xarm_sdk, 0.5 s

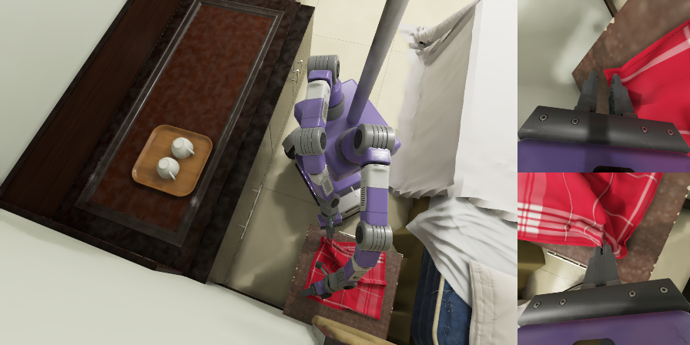R 235 349 73, 12 50 -86, 97 -24 0, 2. L 442 517 25, 71 -8 -70, -70 9 -71, 21. Camera 525 489 1478, -9 -37 -93, -90 42 -8
right.set_servo_cartesian([234.6, 348.6, 72.7, -179.8, -30.8, 75.9])
right.set_gripper_position(18)
left.set_servo_cartesian([442.1, 516.7, 24.6, -134.7, 0.3, -96.8])
left.set_gripper_position(192)

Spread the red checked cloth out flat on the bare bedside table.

right.set_servo_cartesian([217.3, 332.4, 82.4, -180.1, -30.2, 76.8])
right.set_gripper_position(15)
left.set_servo_cartesian([441.1, 516.7, 20.6, -135.1, 0.3, -96.8])
left.set_gripper_position(197)
